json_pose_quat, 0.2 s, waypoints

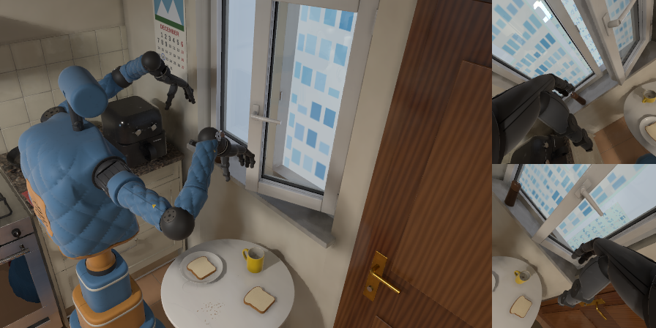R 398 -407 1384, 15 -13 -98, 97 20 12, 79, tips 17 -1 124, 28 95 125, 6 95 125, -17 95 121. L 432 -6 1480, 0 0 -100, -100 0 0, 96, tips 17 13 122, 29 -106 123, 6 -107 125, -18 -107 121. Camera -415 -1329 2221, 57 61 -55, 75 -66 5
{"right": {"position": [0.398, -0.407, 1.384], "rotation": [0.099, 0.634, 0.767, -0.002], "gripper": 0.079, "thumb": [0.017, -0.001, 0.124], "index": [0.028, 0.095, 0.125], "middle": [0.006, 0.095, 0.125], "ring": [-0.017, 0.095, 0.121]}, "left": {"position": [0.432, -0.006, 1.480], "rotation": [0.001, 0.708, -0.707, -0.001], "gripper": 0.096, "thumb": [0.017, 0.013, 0.122], "index": [0.029, -0.106, 0.123], "middle": [0.006, -0.107, 0.125], "ring": [-0.018, -0.107, 0.121]}}

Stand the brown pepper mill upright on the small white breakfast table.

{"right": {"position": [0.423, -0.394, 1.321], "rotation": [0.182, 0.560, 0.808, -0.009], "gripper": 0.078, "index": [0.028, 0.094, 0.125], "middle": [0.006, 0.094, 0.125]}, "left": {"position": [0.433, -0.007, 1.480], "rotation": [0.001, 0.708, -0.707, 0.000]}}
